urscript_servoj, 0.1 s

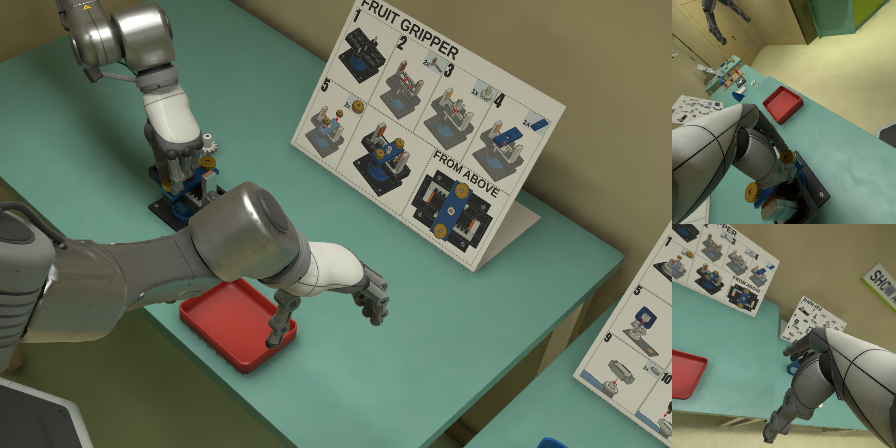R joints -4 111 -31 134 32 -31 80, 471 -457 257, 0 0 -100, 100 0 0, 104, tips 9 -10 133, 25 112 135, 7 113 135, -11 113 131. L joints 51 42 -80 124 49 -48 12, 448 -6 98, -1 1 -100, -13 99 1, 10, tips 16 -33 134, 16 -69 136, 7 -49 68, -11 -47 60. Torso joints 825. Base. Camera 93 -1075 1132, 38 60 -70, 89 -45 9
servoj([-0.0639, 1.9412, -0.5351, 2.3439, 0.5642, -0.5402, 1.3940]) # right
rq_move(0) # right
set_thumb([0.009, -0.010, 0.133]) # right
set_index([0.025, 0.112, 0.135]) # right
set_middle([0.007, 0.113, 0.135]) # right
set_ring([-0.011, 0.113, 0.131]) # right
servoj([0.8822, 0.7414, -1.4026, 2.1558, 0.8490, -0.8444, 0.2043]) # left
rq_move(231) # left
set_thumb([0.016, -0.033, 0.134]) # left
set_index([0.016, -0.069, 0.136]) # left
set_middle([0.007, -0.049, 0.068]) # left
set_ring([-0.011, -0.047, 0.060]) # left
set_torso([0.825])
set_base([0.000, 0.000, 0.0000])

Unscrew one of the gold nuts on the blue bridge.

servoj([-0.0637, 1.9395, -0.5343, 2.3434, 0.5665, -0.5423, 1.3906]) # right
servoj([0.6810, 0.6685, -1.3017, 2.2085, 0.4448, -1.0874, 0.6344]) # left
rq_move(255) # left
set_thumb([0.017, -0.048, 0.130]) # left
set_index([0.019, -0.053, 0.131]) # left
set_middle([0.006, -0.049, 0.068]) # left
set_ring([-0.011, -0.046, 0.061]) # left
set_base([0.000, 0.000, 0.0005])
